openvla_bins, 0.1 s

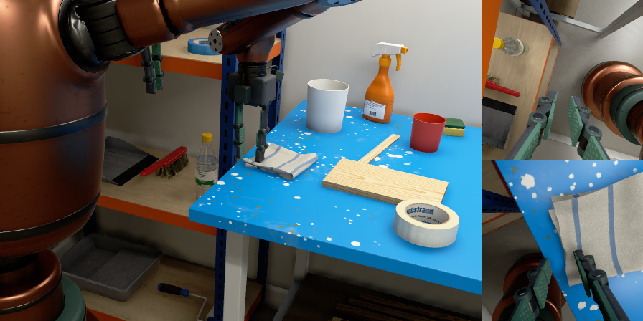R 21 -22 1281, -2 92 39, 86 21 -47, 38. L -214 -191 1359, 1 90 44, -35 42 -84, 20. Camera 522, 5 -91 -41

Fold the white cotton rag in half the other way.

128 128 128 128 128 128 4 128 128 128 128 128 128 37
